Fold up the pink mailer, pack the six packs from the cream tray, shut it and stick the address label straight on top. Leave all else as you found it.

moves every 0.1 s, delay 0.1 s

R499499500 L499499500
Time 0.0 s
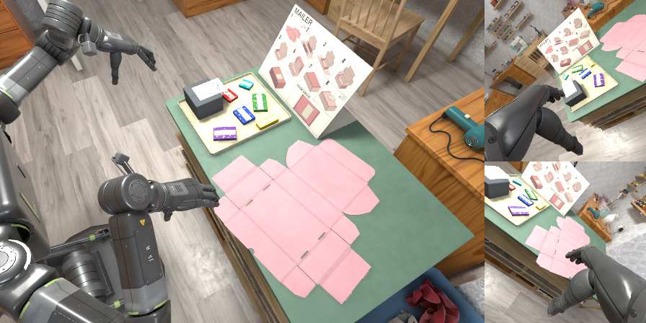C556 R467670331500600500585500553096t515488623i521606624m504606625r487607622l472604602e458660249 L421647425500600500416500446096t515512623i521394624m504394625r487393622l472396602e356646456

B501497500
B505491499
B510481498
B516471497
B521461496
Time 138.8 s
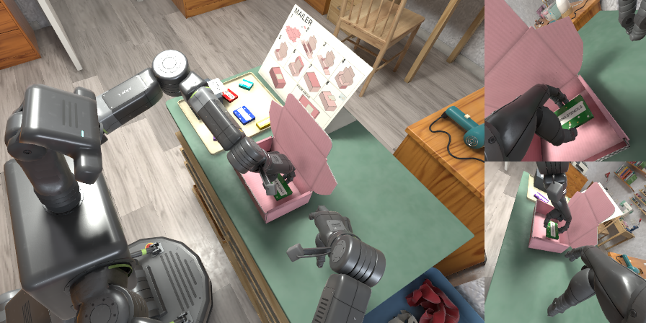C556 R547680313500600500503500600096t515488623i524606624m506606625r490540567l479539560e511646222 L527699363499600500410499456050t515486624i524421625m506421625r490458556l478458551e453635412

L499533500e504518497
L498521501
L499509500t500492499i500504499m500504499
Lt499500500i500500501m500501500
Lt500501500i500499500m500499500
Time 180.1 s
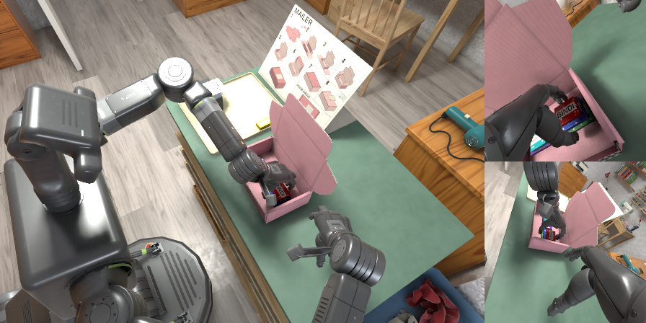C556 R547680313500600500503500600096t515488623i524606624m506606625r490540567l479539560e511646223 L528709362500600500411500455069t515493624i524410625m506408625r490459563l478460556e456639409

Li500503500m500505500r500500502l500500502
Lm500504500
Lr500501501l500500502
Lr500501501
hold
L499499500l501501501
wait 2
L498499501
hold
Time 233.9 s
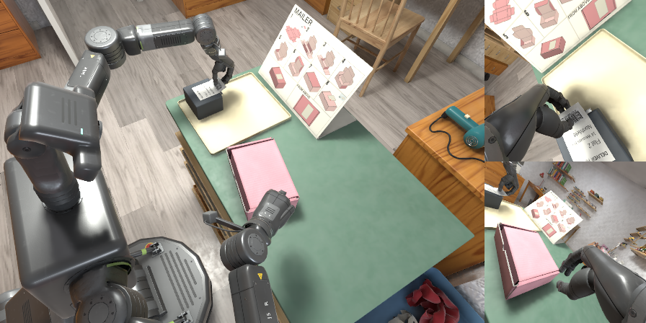C556 R520679332520593532549462578016t515531625i523562625m507562625r490540566l479539560e509645219 L479695471471594482419466452010t516467624i524440625m506442625r490460566l478461560e398640445

R499499499 L497497498t500496500i500505500m500505500
Rr501500500 L497497498t500496500i500505500m500505500
L497497498t500496500i500505500
Lt500499500i500501500m500501500
Lt501496498i499501499m500502498r500500499l501499499
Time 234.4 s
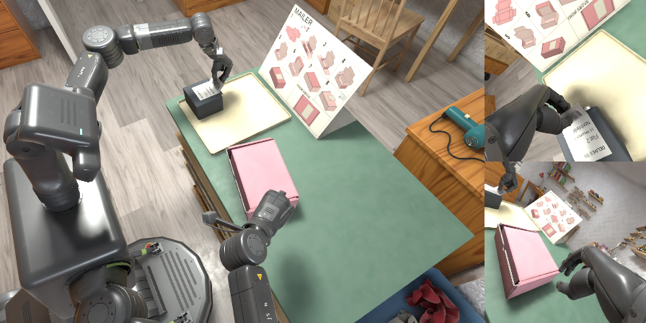C556 R520679332520593532550462578016t515531625i524563625m507562625r490540566l479539560e509645219 L477694470471594482419466452000t515462625i524448626m506448626r490460566l478461560e396639445

Lt501491497i499503498m500504497r500500497l501499498
Lt501490496i499504498m500505497l501500497
Lr500500497l501500497
L500498499t501490497m499506498r500500497
Lm499506497r500500497l500500498
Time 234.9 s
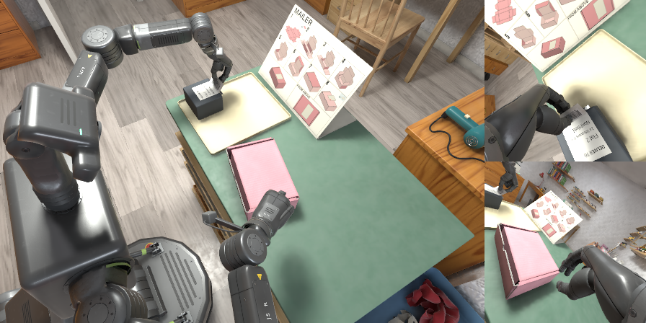C556 R520679332520593532549462578016t515531625i524563625m507562625r490540566l479539560e509645219 L477694470471594482419466452000t515460624i523448625m507448625r490460563l479461556e396639445

Lr500500497l500500498
Lr500500497l500500498
L499496499
L497492498r500499497l500499498
L495486497
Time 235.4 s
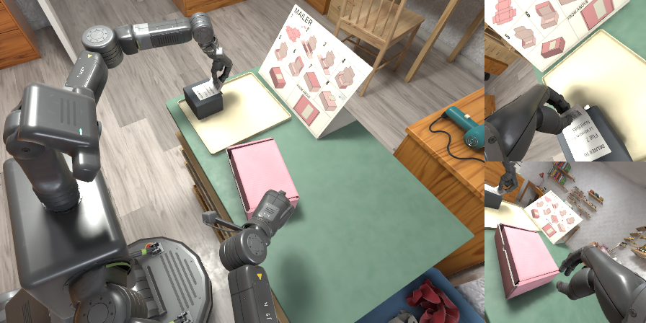C556 R520679332520593532549462578016t515531625i524563625m507562625r490540566l479539560e509645219 L477693470471594482419466452000t515460624i523448625m506449625r491460559l479461553e396639445

L493483495
L491479494r499499499l500499499
L488474492e488489499
L485468490
L482464489t500491497r500499499l500499499
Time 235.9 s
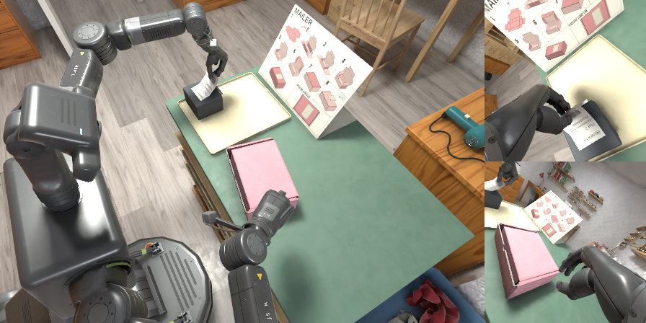C556 R520679332520593532549462578016t515531625i524563625m507562625r490540566l479539560e509645219 L474685468471594483419466452000t515460624i523448625m506449625r490458557l478459551e392636445

L483464487
L488464482500501501500
L499470473499502502500
L516482459498504504500
L530494449498506505500e531486495
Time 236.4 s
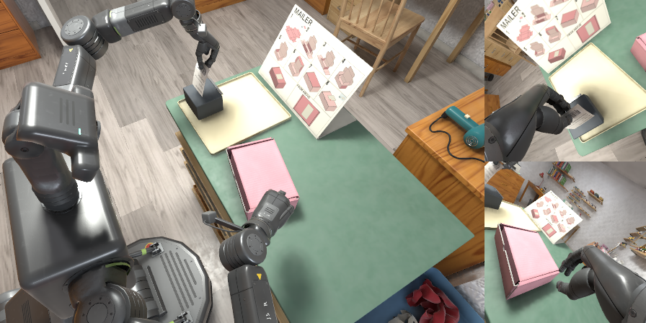C556 R520679332520593532549462578016t515531625i524563625m507562625r490540566l479539560e509645219 L468667458470594483419465453000t515460624i523448625m506449625r490458556l478458551e387632444

L536499443497507506500e541485493
L537499442497506505500e544485490
L537499441497506505500
L536500442497506506500
L536500443497506507500
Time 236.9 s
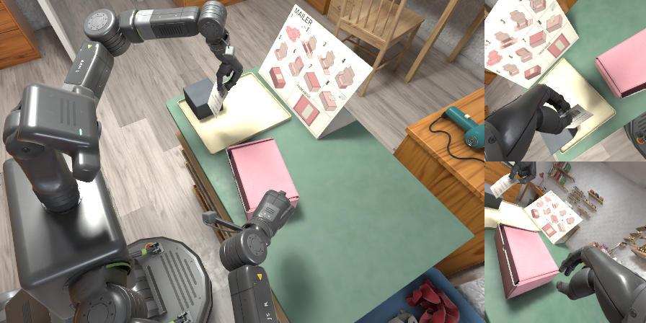C556 R520679332520593532550462578016t515531625i524563625m507562625r490540566l479539560e509645219 L486666429458589483418455464000t515460624i523448625m506449625r490458556l478458551e407625440

L536500443497506507500e552492473
L536500443497505506500e554493469
L535502444497505506500e553496465
L533508447497503506500
L530512452496502506500
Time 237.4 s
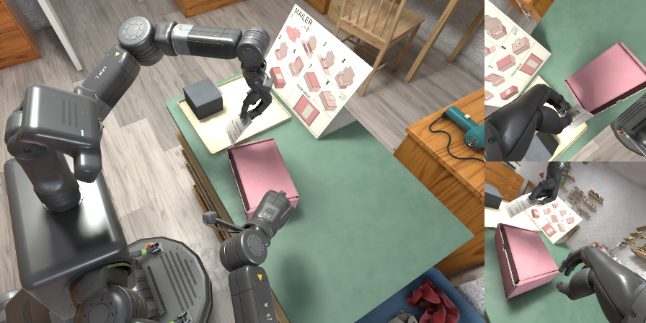C556 R520679332520593532550462578016t515531625i524563625m507562625r490540566l479539560e509646219 L505667400446582483422443475000t515460624i523448625m506449625r490458556l478458551e434621426

L528516456495500507500
L526518459494499507500
L525520460495498507500
L520517467496499505500
L510509482
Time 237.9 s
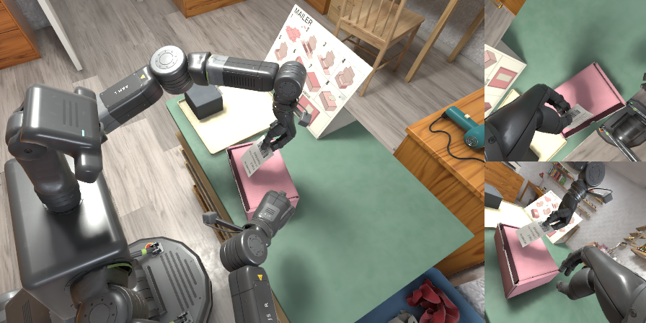C556 R520679332520593532550462578016t515531625i524563625m507562625r490540566l479539560e509645219 L519676377436573476430431480000t515460624i523448625m506449625r490458556l478458551e455629407

L502501496499500500500e504500492
L498498502
hold
L498501500500500500500
L500506500499504502500
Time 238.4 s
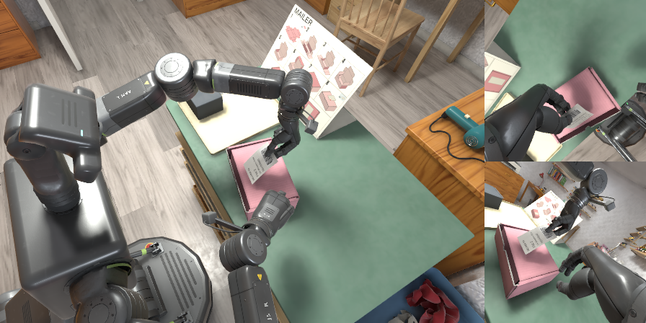C556 R520679332520593532549462578016t515531625i524563625m507562625r490540566l479539560e509645219 L521677375435572475431431481000t515460624i523448625m506449625r490458556l478458551e458630401

L500513501498508505500m499504498r500499500
L500515501499507504500
L499514501
L502511503501500497500
L507511504501500495500
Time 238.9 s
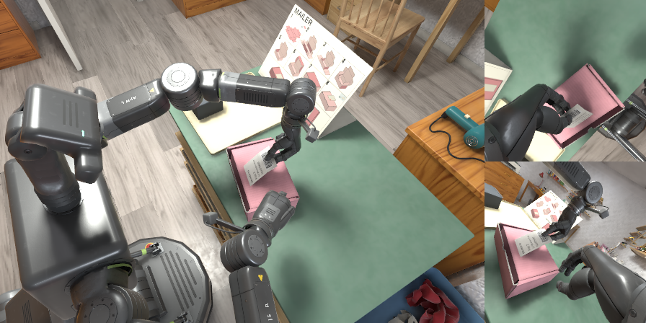C556 R520679332520593532550462578016t515531625i524563625m507562625r490540566l479539560e509645219 L521684375430568479433427487000t515460624i523448625m506449625r490457556l478458551e461635398

L510512504501500496500
L509514503
L507514502
L505513502
L502508501
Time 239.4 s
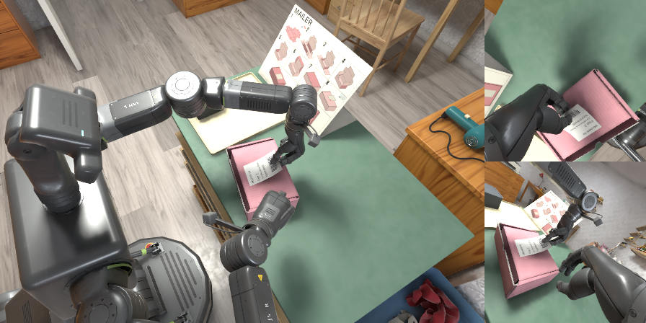C556 R520679332520593532550462578016t515531625i524563625m507562625r490540566l479539560e509645219 L526691377433571480430430486000t515460624i523448625m506449625r490457556l478458551e463639395

hold
hold
hold
hold
L498499501
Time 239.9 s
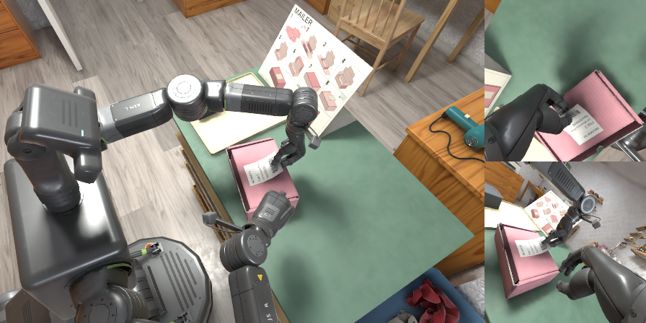C556 R520679332520593532550462578016t515531625i524563625m507562625r490540566l479539560e509645219 L527693377433572480430430486000t515460624i523448625m506449625r490457556l478458551e464640393

L497499502
hold
hold
hold
R493505522501505498500
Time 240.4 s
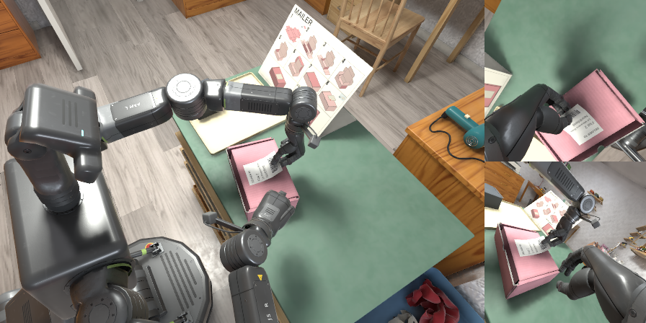C556 R520679332520593532550462578016t515531625i524563625m507562625r490540566l479539560e509645219 L526693377433572480430430486000t515460624i523448625m506449625r490457556l478458551e464640394

R486511545503509497500 L498499500
R481514559505510496500e538514582
R481514558505511496500e528516586
R481514556505511496500e518518587
R482514554505511496500e507520584
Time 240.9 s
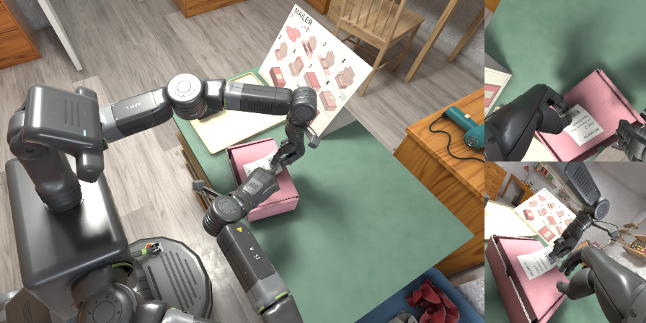C556 R514685355529590533559456568016t515531625i524563625m507562625r490540566l479539560e522650248 L527693378433571480430430486000t515460624i523448625m506449625r490457556l478458551e463640395

R489520547504508496500e500522566
R496523537e496520542 L498498500
R500524520501501499500e496517520
R500517507
R499509500
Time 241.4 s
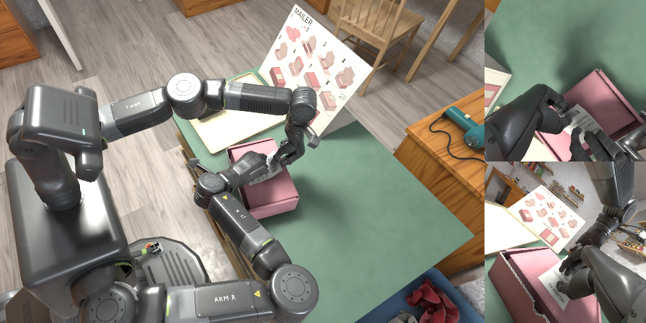C556 R511696374536587534563450559016t515531625i524563625m507562625r490540566l479539560e523660277 L526693377433572480430430486000t515460624i523448625m506449625r490457556l478458551e463640395

hold
hold
Rt500495501
Rt500494501
Rt500493501 Lt500495498i500502499m500502499
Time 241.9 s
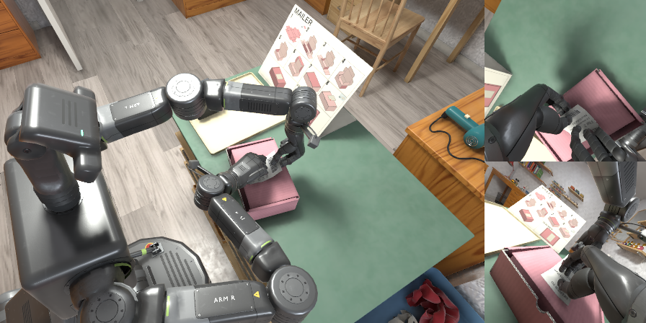C556 R511697374536586535563450559012t515535623i524563625m507562625r490540566l479539560e523661277 L526693377433572480430430486000t515460624i523448625m506449625r490457556l478458551e464640394

Rt500492502 Lt500499500i500501500m500501500
Rt500492502 Lt500501500i500499500m500499500
Rt500491502 Lt500502500i500498500m500498500
Rt500490502 Lt500502500i500497500m500497500
Lt500503500i500497500m500496500
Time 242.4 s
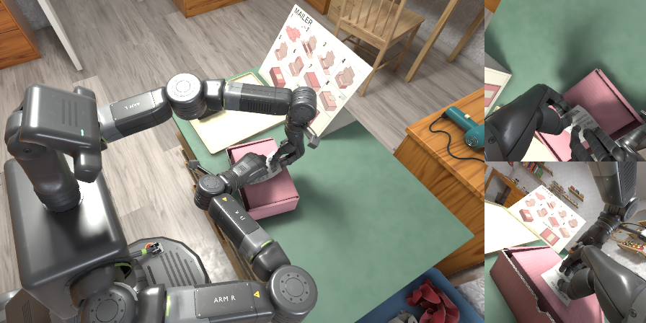C556 R511697374536586535563450559013t515535623i524563625m507562625r490540566l479539560e523661277 L526693377433572480430430486000t515462624i524446625m506448625r490457556l478458551e463640394

Rt500489502 Lt500508500i500491500m500488500r500502503l500501503
Lm500486500r500503504
Rt500488503 Li500493500m501487500r500502507l501502506
Li500496500m501495500l500501503
Rt500488503 L502497501500500498500m500501500r500501503l501502503
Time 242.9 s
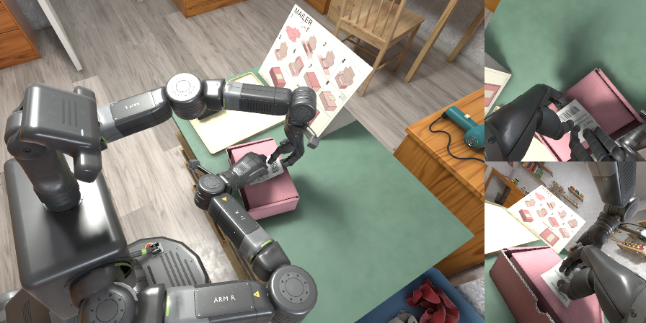C556 R511696374536586535563449559013t515534623i524563625m507562625r490540566l479539560e523661277 L526693377433571480430430486019t515470624i524437625m506433625r490460560l478460554e463640395

Rt500487502 L506496502501500495500i500498500m500504500r500500502l501501503
Rt500487502 L511493504502500492500i500498501r500500502
Rt500486502 L514492504503500491500r500500502
L516488505503500490500l500500501
Rt501486502 L517485505503500488500i500499500
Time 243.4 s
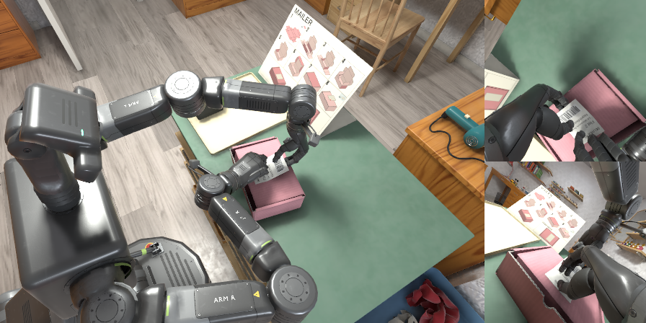C556 R511696374537586535563449559014t515533624i524563625m507562625r490540566l479539560e523661277 L531691379440578482423438484020t515470624i524434626m506435625r490460565l479461559e463639395

Rt501485502 L510478513503500487500i500501499
L499469529504500486500i500502499
R501499500498501502500t500480502i500504500m500504500 L485465543504499486500t500507501i500495500m500494501
R506492502496502504500t500479502 L473469549503499488500t500512500i500489500m500488500
R513490504492505509500 L464477551503498490500t500517500i500484500m500484500
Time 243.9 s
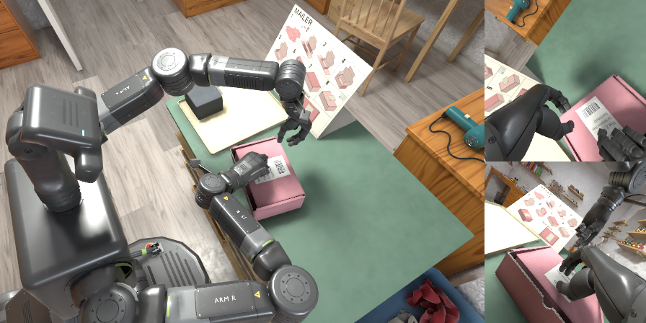C556 R512696374535587534564451559021t516528625i524565625m507564625r490540566l479539560e523661277 L532679392460591488411458481026t515474625i524432625m506432625r490460566l479461559e455631408

R519493506486509517500 L458481552504498491500t500518500i500483500m500483500e445492551
R521497508483511522500t499496500 L454485551504498491500t500518500i500483500m500483500e441494546
R521498508482512523500t499509499 L453486551503499492500t500518500i500483500m500482500e440498539
R516503505486510519500t499513499 L453487551503499492500t500518499i500483500m500482500e442501532
R509507503492505510500t500512499 L453485552503498492500t501514498i500488499m500486500
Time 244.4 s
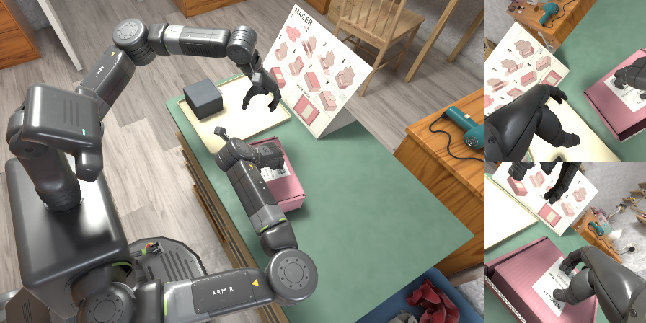C556 R521695377508600506584490554034t515517625i524567625m507566625r491540566l479539560e522654284 L511671419476597493406475476082t515502625i524404626m506405625r490460566l479461559e426627433

R502512500t500507499 L463489539503498494500i500493499
R500511498 L481494519
R501507498499500503500 Lt500501500
R503507498495501509500
R503507499494501510500
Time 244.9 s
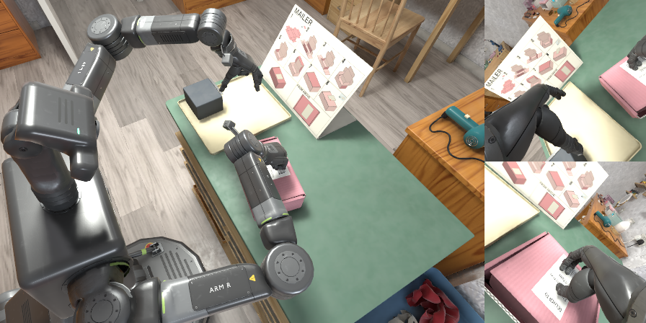C556 R522698377500600501585500552024t515527624i524566625m507565625r490540566l479539560e521654287 L499667432484599495405483473096t515513623i524394624m506394625r490460566l479461559e407629441

R501507498t501505499i500499500m500499500r500500499l500500499
R499507497498500502500t501509498i500498500m500498499r500500497l501500497
Rt500499500i500502501m500503501r499500500l501500500
Ri500503502l500500501
Rr500500502
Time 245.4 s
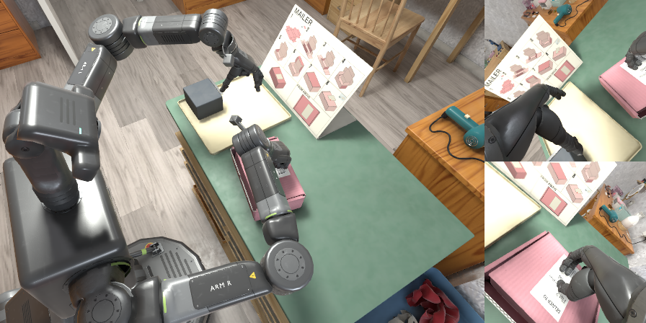C556 R522697378493600497585507552018t515531623i524564624m506564624r490540565l479539559e521654288 L499668432483598495405482473096t515512623i524394624m506394625r490460566l479461559e408629441

Ri500504502
Rm500503501
Ri501505501
Ri501505502
Rm500503502 L501498498
Ri501506502
hold
L501499499
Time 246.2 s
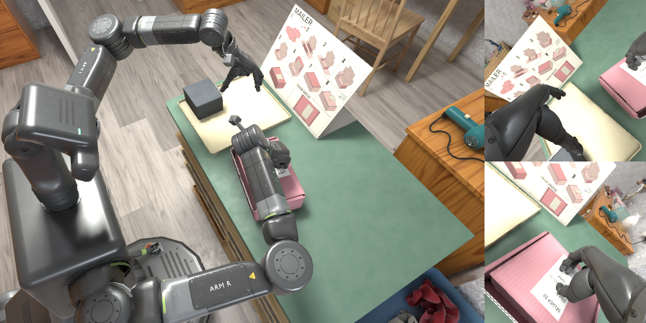C556 R522697378494600497585507552023t515527624i523564625m506566625r490540566l478539560e521654288 L500667432483598495405482473096t515512623i524394624m506394625r490460566l479461559e408629441

Ri501507501
R500506496
R500493495
R500479490t500497500i501511501m500506501e503486495
R502469474501500499500t500491500i500511500m500510500
R502468456502500497500t500486500i499510499m500512499
R503472442502501496500t500483500i499511499m500514499
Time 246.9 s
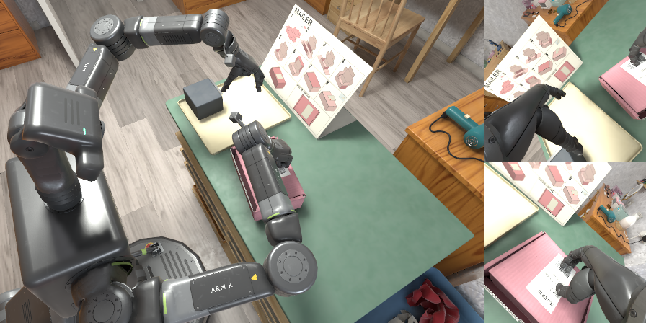C556 R522691373493600496585508552035t515524624i524575626m506572626r490540566l478539560e522650285 L500668433483598495405482474096t515512623i524394624m506394625r490460566l479461559e408629441

R503475438502501496500t500482500i500513499m500515499
R504476438502500496500t500482500i500516500m500517500e499491439
R504476438502500496500t500482500i500514501m500517500e494490437
R504476438502500496500t500485499i500513499m500515500e489492436
R503477437502501496500i500508499e484495435
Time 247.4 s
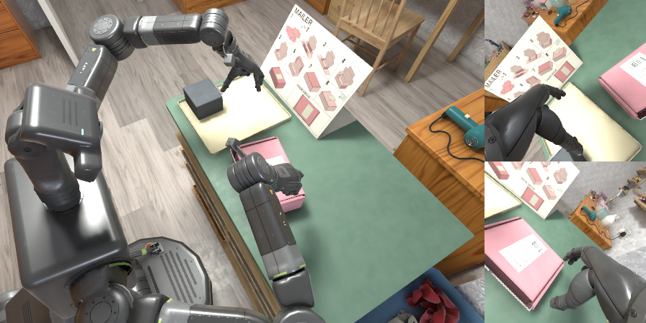C556 R524679347500600500586500551080t515499624i524595626m506595626r490540566l478539560e523645255 L500667432483598495405482473096t515512623i524394624m506394625r490460566l479461559e408629441

R504476438502501496500
R503477441502500496500
R502485462501500498500
R500494485
hold
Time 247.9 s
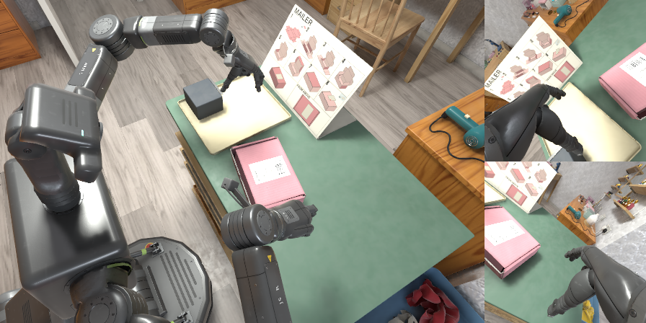C556 R527667315508600505586491550096t515488623i524606624m506606625r490540566l478539560e513643225 L500667432483598495405482473096t515512623i524394624m506394625r490460566l479461559e408629441

hold
hold
hold
hold
hold
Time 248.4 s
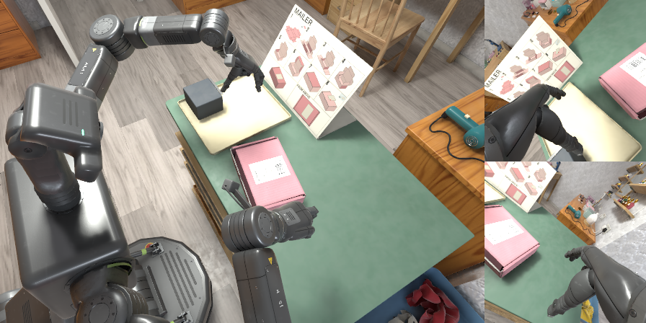C556 R527667315507600504586492550096t515487623i524606624m506606625r490540566l478539560e513643225 L500667432483598495405482473096t515512623i524394624m506394625r490460566l479461559e408629441

hold
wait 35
R500506524500499500500t500507502i500496501m500498500
R501512548499499501500t500512502i500489501m500493500
R501517561499498502500t500516501i500485501m500488500e525501561
R501517561499498501500i500488500m500488500e519501559 L499500501
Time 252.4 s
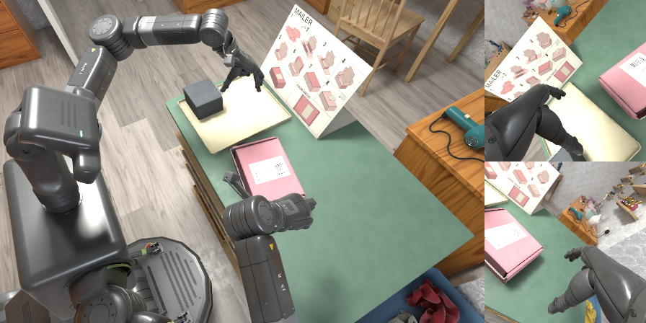C556 R527670324506600504585492551093t515493624i524600625m506604625r490540566l478539560e517644234 L500667432483598496405482473096t515512623i524394624m506394625r490460566l479461559e408629441

R500516559t500509500i500488500m500488500
R500515558500498501500t500511500i500488500m500488500
R500516558t500514500i500488500m500488500
R500518557500498501500t500511500i500488500m500488500
R499521550t500510500i500488500m500488500e498507547
